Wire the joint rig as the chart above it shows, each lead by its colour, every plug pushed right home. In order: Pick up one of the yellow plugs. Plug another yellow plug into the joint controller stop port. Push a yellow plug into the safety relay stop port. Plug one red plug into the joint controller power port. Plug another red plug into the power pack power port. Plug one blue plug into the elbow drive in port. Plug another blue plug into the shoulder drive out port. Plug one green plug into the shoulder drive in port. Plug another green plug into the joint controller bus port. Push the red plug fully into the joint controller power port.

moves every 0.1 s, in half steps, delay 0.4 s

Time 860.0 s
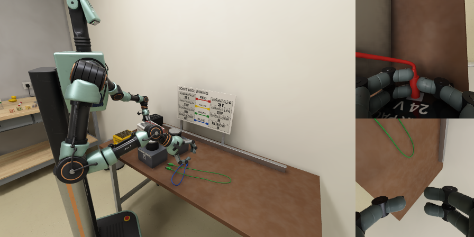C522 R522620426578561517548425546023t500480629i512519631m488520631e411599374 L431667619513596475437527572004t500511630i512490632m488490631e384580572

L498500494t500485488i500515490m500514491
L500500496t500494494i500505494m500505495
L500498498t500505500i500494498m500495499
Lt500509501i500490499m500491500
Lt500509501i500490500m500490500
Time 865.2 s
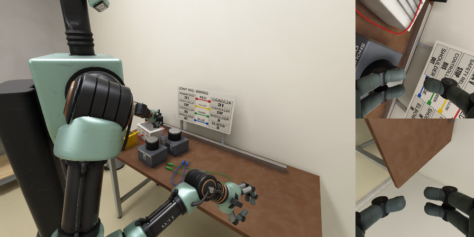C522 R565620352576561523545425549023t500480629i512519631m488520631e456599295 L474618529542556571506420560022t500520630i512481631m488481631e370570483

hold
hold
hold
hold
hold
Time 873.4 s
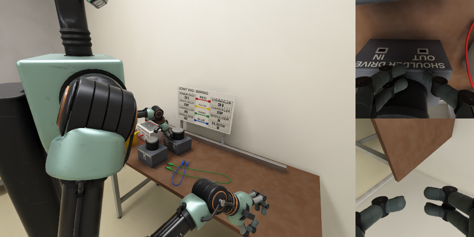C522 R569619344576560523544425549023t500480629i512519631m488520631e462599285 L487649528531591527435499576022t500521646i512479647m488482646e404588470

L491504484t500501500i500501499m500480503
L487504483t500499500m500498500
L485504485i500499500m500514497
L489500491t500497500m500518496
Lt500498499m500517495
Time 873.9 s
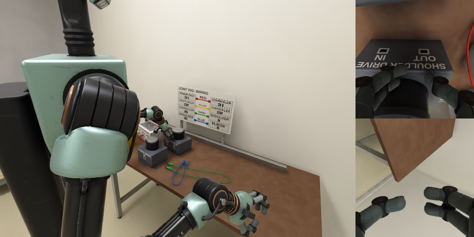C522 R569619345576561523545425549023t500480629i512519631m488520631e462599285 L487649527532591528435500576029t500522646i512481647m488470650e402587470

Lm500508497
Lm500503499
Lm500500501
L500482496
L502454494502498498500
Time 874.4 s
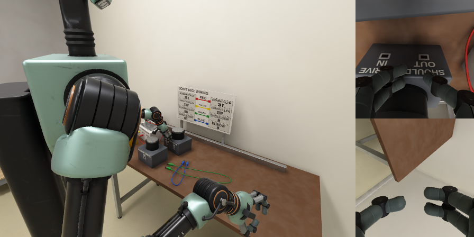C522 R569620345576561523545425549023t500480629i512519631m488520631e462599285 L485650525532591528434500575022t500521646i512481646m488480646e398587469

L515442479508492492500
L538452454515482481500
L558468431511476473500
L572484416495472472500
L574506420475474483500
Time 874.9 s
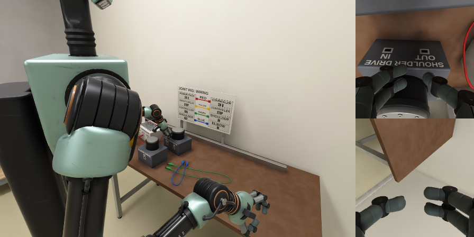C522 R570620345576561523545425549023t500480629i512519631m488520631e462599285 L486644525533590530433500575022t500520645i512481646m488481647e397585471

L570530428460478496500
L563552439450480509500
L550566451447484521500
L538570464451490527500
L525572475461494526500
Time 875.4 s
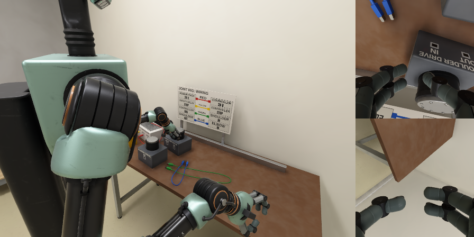C522 R569620345576561523545425549023t500480629i512519631m488520631e462599285 L503640505541585532419517556022t500520645i512481646m488481647e404596456

L513566483475496519500
L505554490487498511500
L500536494
L496516498
L496502500
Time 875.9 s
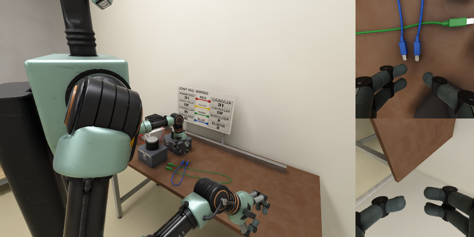C522 R570620345576561523545425549023t500480629i512519631m488520631e462599285 L514660494519598497409519537022t500520645i512481646m488481647e434597453

hold
hold
hold
L491502490498498498500t500496500i500504500m500505500
L483506481498496494500i500505500
L481508479498496492500t500498500i500502500m500501499
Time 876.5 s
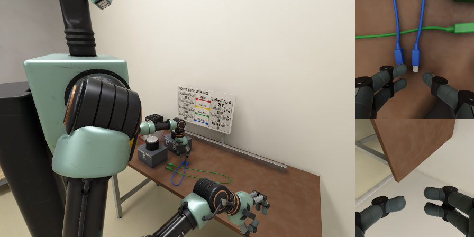C522 R570620345576561523545425549023t500480629i512519631m488520631e462599285 L515666493517598493409518536022t500520645i512481646m488481647e440596453

L485508485498496492500t500497499i500503499m500504499
L489510491t500498500i500501500m500501500
L496514494500498498500t500497499i500502499m500503499
L498518496t500497499i500503499m500503499
L498520496t500501500i500499500m500499500
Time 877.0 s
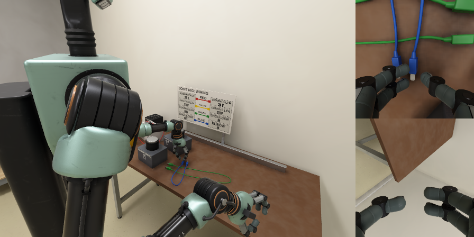C522 R570620345576561523545425549023t500480629i512519631m488520631e462599285 L512668490521598492408522534015t500517645i512485647m488485646e435598452

L502512498t500499500i500501500m500501500
L504508496t500498500m500501501
L508508496i500500501m500500501
L510508495m500499501
L510510495t500503501i500496502m500493503
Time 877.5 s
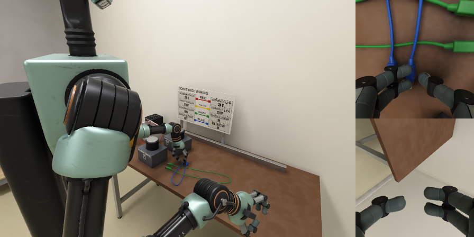C522 R570620345576561523545425549023t500480629i512519631m488520631e462599285 L511672489523597492408524532009t500514644i512488645m488489645e433598450

L510512493t500503501i500494503m500491503
L506514496i500493503m500491504
L508508498m500495502
hold
L500502496i500500501m500500501
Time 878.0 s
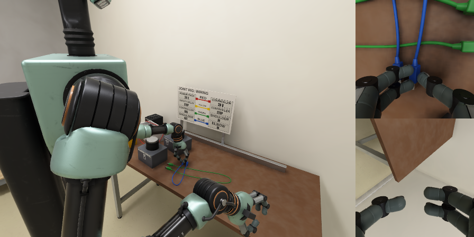C522 R569620345576561523545425549023t500480629i512519631m488520631e462599285 L514672488523597492409524532007t500513645i512488645m488489645e435598450

Li500502500m500502500
Lt500501501i500503499m500503499
Lt500498501i500507499m500507499
Lt500497501i500507499m500508499
Lt500501500i500503499m500502499
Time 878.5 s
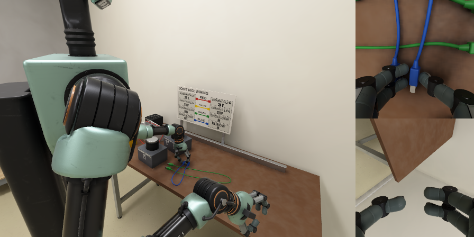C522 R570620345576561523545425549023t500480629i512519631m488520631e462599285 L515674487522597492408523532014t500514645i512483648m488483648e438598450

Lt500498498m500503498
L498504498498500502500t500496498i500503498m500504498
L498502498503500510500
L500502498507500520500
L502504496509500526500
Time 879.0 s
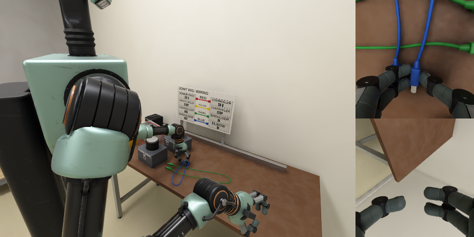C522 R570620345576561523545425549023t500480629i512519631m488520631e462599285 L515674487522597493408523532010t500514645i512487647m488486647e438598450

L502504496507500526500
L502504496505500520500
L502504496505500514500
hold
L498504498
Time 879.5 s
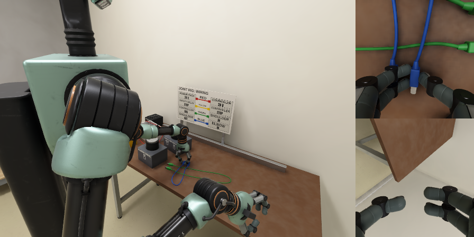C522 R570620345576561523545425549023t500480629i512519631m488520631e462599285 L516674487508600497406508533009t500513645i512487647m488487647e445596448

hold
hold
L498500498t500489495i500507498m500507497
L498496498t500479490i500514494m500515494
L498484498t500472484i500521490m500521490
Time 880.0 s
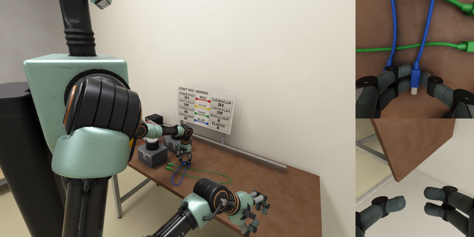C522 R570620345576561523545425549023t500480629i512519631m488520631e462599285 L516674487500600500406500533009t500514645i512488646m488488647e451594448

L498472498m500522490
L498468500i500522490
L498470500m500522489
L498482500
L498492500
hold
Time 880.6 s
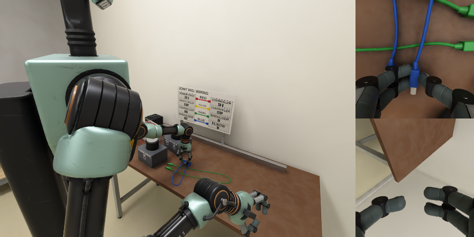C522 R570620345576561523545425549023t500480629i512519631m488520631e462599285 L516672487499600500406499533007t500512644i512488646m488488646e449594447

hold
L490504503
L482510507
L480514507
L484514507
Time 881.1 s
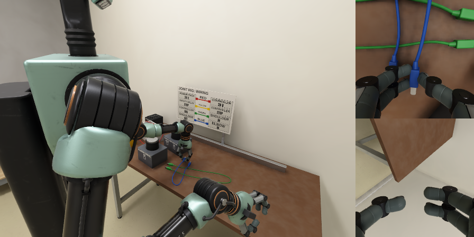C522 R570620345576561523545425549023t500480629i512519631m488520631e462599285 L516668487500600500406500533006t500512644i512488646m488488646e449595447

L490514505
L494516500
L498516500
L498512498
L498506500
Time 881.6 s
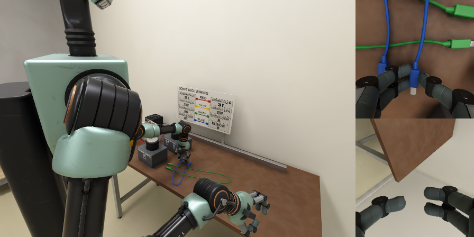C522 R570620345576561523545425549023t500480629i512519631m488520631e462599285 L513671489500600500406500533006t500512644i512488646m488488646e446595448

hold
hold
hold
Lt500481490i500517493m500517493
L498500498t500493497i500506498m500506498
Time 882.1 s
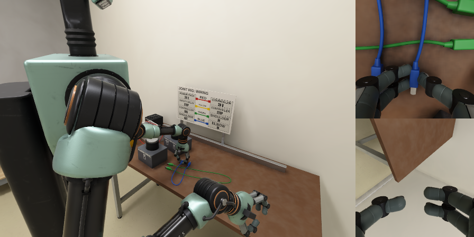C522 R570620345576561523545425549023t500480629i512519631m488520631e462599285 L512674489500600500406500533006t500512644i512488646m488488646e447595448

Lt500501500i500499500m500499500
Lt500502500i500498500m500498500
Lt500503500i500497500m500497500
Lt500503500i500496500m500496500
Lt500503500i500496500m500495500
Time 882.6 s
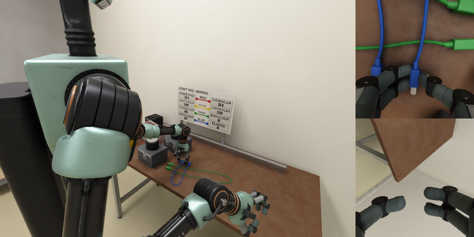C522 R570620345576561523545425549023t500480629i512519631m488520631e462599285 L512674489500600500406500533008t500513644i512488647m488487647e447595448

Lt500501500i500496500
Li500496500m500496500
hold
L498498500m500497501
L498492500
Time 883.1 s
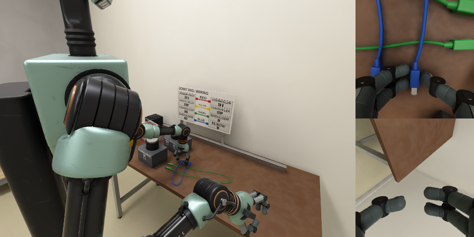C522 R570620345576561523545425549023t500480629i512519631m488520631e462599285 L512674489500600500406500533016t500517645i512484646m488484646e447595448

L498482502500500498500i500500501
L499472512497502490500t500501500m500500501
L497466520493502482500t500502500m500501499
L497470524491504478500t500502501m500501500
L497478524493504478500t500502501
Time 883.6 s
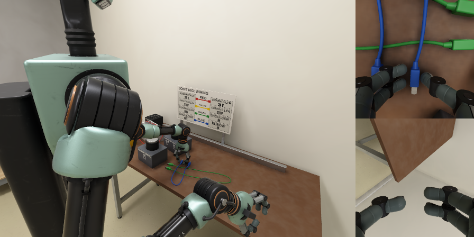C522 R570620345576561523545425549023t500480629i512519631m488520631e462599285 L512674489500600500406500533019t500517645i512481646m488480647e447595448

L497488514
L500494504498500496500
hold
hold
L489502489500500496500t500496500i500505500m500505500
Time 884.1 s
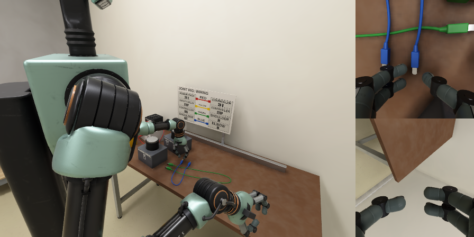C522 R569620345576561523545425549023t500480629i512519631m488520631e462599285 L512667494515599494408516535021t500519645i512481647m488480647e439596453

L483506481498498492500t500497499i500503499m500503499
L481510481497498490500t500495499i500504499m500505499
L485508485497498490500t500499499m500502499
L489510489t500497499i500503499m500504499
L496512494t500500501i500501500m500501500
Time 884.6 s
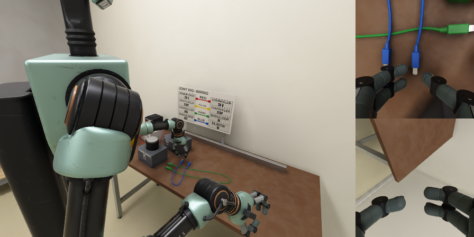C522 R570620345576561523545425549023t500480629i512519631m488520631e462599285 L511667493518598493408519535018t500518645i512483647m488482647e437596454

L496520496t500497500i500502500m500502500
L498522498
L504512498t500499500i500501500
L504510496t500502501i500498501m500498501
L506510496i500497502m500497502
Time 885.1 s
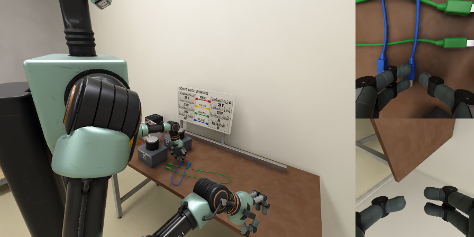C522 R570620345576561523545425549023t500480629i512519631m488520631e462599285 L509671490523597492409524533011t500515645i512486646m488486646e431598452

L508510496i500495503
L510512493m500495503
L508512496i500496502m500496502
L506508496i500499501m500499501
L504506496i500501500
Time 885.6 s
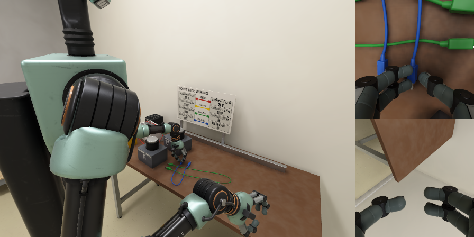C522 R569620345576561523545425549023t500480629i512519631m488520631e462599285 L511672489523597492409525534009t500515645i512489645m488489645e432598451

Li500502499m500502499
Li500503499
Lm500503499
Li500502499m500502499
Lt500499500i500503499m500503499
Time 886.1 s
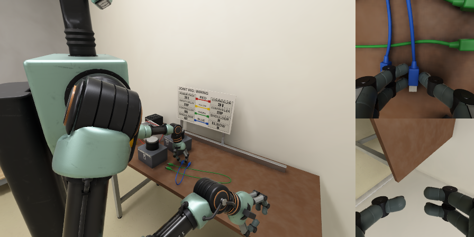C522 R570620345576561523545425549023t500480629i512519631m488520631e462599285 L513674489523597492409524533014t500514645i512483648m488483648e435598451

Lt500496499i500505498m500505498
L500504496500500500500
L500504496505500510500
L502504496507500520500
L504504496507500526500
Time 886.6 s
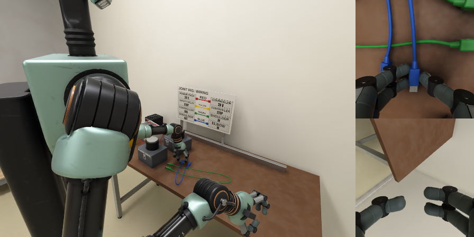C522 R570620345576561523545425549023t500480629i512519631m488520631e462599285 L513674489522597492409524534013t500515645i512485647m488485647e436598450

L504506496509500526500
L502506496507500520500
L500506496505500512500
L498504498502500506500
L496504498
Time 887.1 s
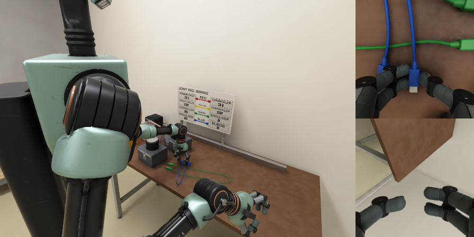C522 R570620345576561523545425549023t500480629i512519631m488520631e462599285 L514674488508600497407509535011t500514645i512485647m488485647e442596449

hold
hold
L496500498t500489495i500509497m500509497
L496496498t500480490i500516494m500516494
L496484500t500473484i500522490m500522490
L498472500i500522490m500522490
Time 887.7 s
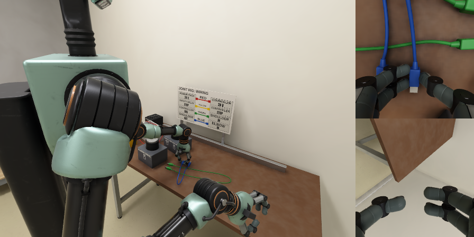C522 R570620345576561523545425549023t500480629i512519631m488520631e462599285 L514674488500600501406500535011t500514645i512486646m488486647e448595448

L498468500
L498470498t500475486
L498480498
hold
hold
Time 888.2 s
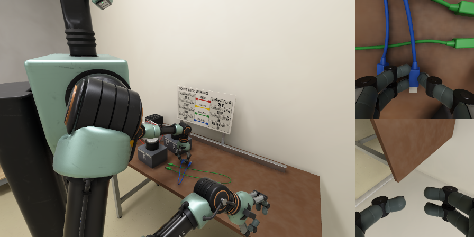C522 R570620345576561523545425549023t500480629i512519631m488520631e462599285 L514671488500600501406500535008t500512644i512486646m488486646e447595447

hold
hold
hold
hold
L496470498
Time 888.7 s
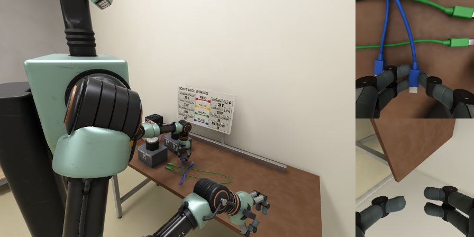C522 R570620345576561523545425549023t500480629i512519631m488520631e462599285 L514668488500600501406500535008t500512644i512486646m488486646e446596447

L494438496
L484414493500502500500
L473400489500504500500
L461400482502506496500
L451408475504506492500
L436424467509508487500
L426438464511510483500
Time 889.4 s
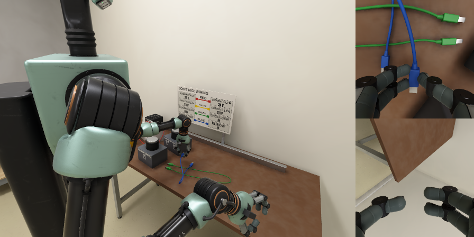C522 R570620345576561523545425549023t500480629i512519631m488520631e462599285 L512656487500600501406500535008t500512644i512486646m488486646e443597447

L412458457509514487500
L401476449504514496500
L397490447498516504500
L397498449494516508500
L398502457489516515500
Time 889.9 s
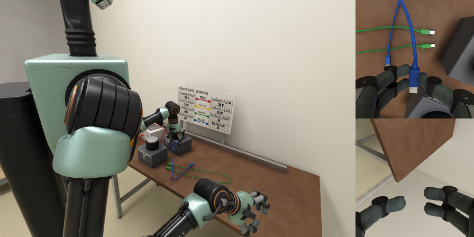C522 R570620345576561523545425549023t500480629i512519631m488520631e462599285 L498634481511599507409507542008t500512644i512486646m488486646e423601446

L400502467485514517500
L419504492491512511500
L439508513494510504500
L447518523496508500500
L445536529498508500500
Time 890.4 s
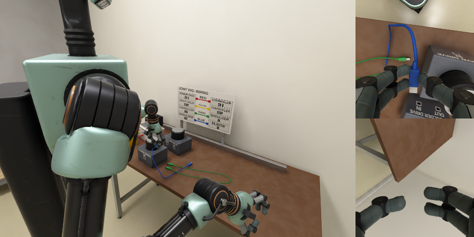C522 R570620345576561523545425549023t500480629i512519631m488520631e462599285 L474630468510599506416505553008t500512644i512486646m488486646e391594452

L448558533498508500500
L452580533500506498500
L461588526500506498500
L471590518
L484578507
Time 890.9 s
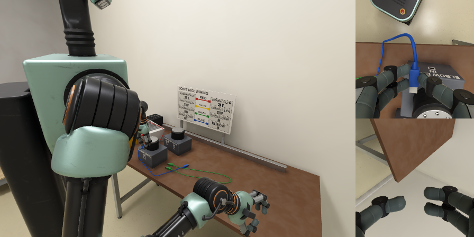C522 R569620345576561523545425549023t500480629i512519631m488520631e462599285 L453635470503600499422503562008t500512644i512486646m488486646e373562477

L494562500502502500500
L498540500
L500518498
hold
hold
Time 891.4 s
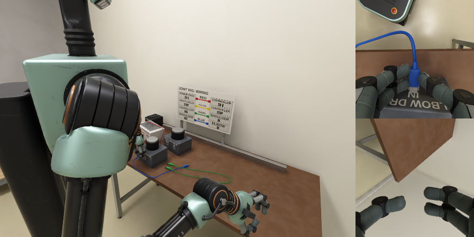C522 R569620345576561523545425549023t500480629i512519631m488520631e462599285 L444658477504600498424504565008t500512644i512486646m488486646e368571465

L498498500
L500498502498500500500
L504498506496500498500
L509498510496502496500
L509498510
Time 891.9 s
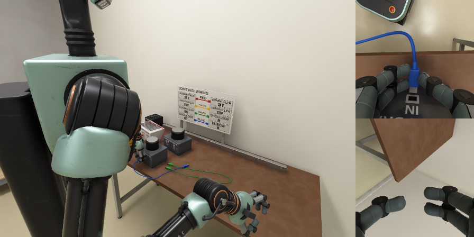C522 R570620345576561523545425549023t500480629i512519631m488520631e462599285 L444664477504600499425504566008t500512644i512486646m488486646e369577459

L506498506
L504498504
L504498504
L504498502
L504500504
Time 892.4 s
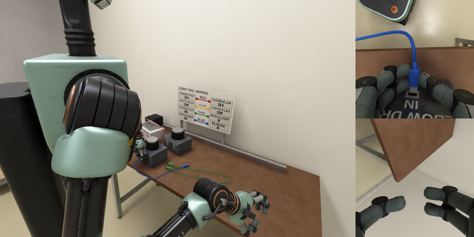C522 R570620345576561523545425549023t500480629i512519631m488520631e462599285 L445664479506600496426507567008t500512644i512486646m488486646e371576461

L504500506
L504498506
L506498508
L506500508
L504500506
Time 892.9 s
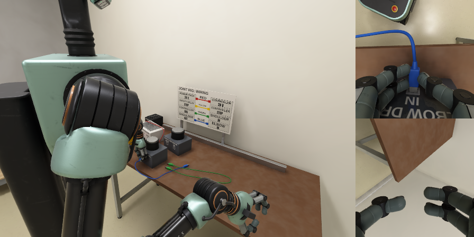C522 R569620345576561523545425549023t500480629i512519631m488520631e462599285 L446664480506600496426507566008t500512644i512486646m488486646e372577461

hold
hold
hold
L500498502t500486494i500513495m500513495
L498498498t500499500i500501500m500501500
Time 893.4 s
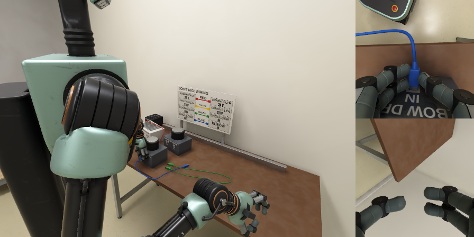C522 R569620345576561523545425549023t500480629i512519631m488520631e462599285 L447664481506600496426507566008t500512644i512486646m488486646e372578461

L496500494504500502500t500501500i500499500m500499500
L493502490508500504500t500502500i500498500m500498500
L491502486510500503500t500502499i500498499m500498499
L493500486510500501500
L496498492i500499500m500499500
hold
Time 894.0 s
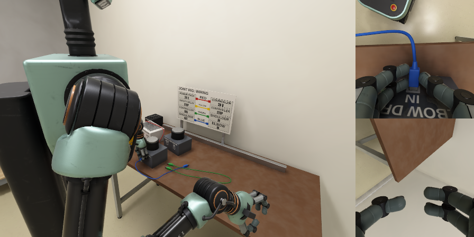C522 R570620345576561523545425549023t500480629i512519631m488520631e462599285 L447664480505600498426505567012t500514645i512485647m488485647e372578461

hold
hold
hold
Lt500500502i500504500m500504500
Lt500499502i500505500m500505500
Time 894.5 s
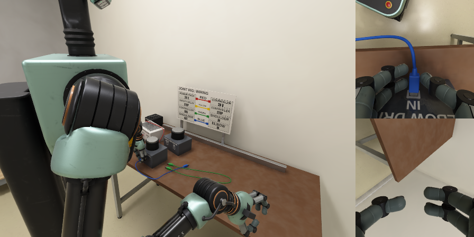C522 R569620345576561523545425549023t500480629i512519631m488520631e462599285 L445664478504600503426501567016t500516644i512483647m488483647e371580457

Li500505500m500505500
Lt500496501i500505500m500501500
Lt500500499i500505500
Li500505500
Lt500494497i500504498m500506498
Lt500482493i500511495m500514495
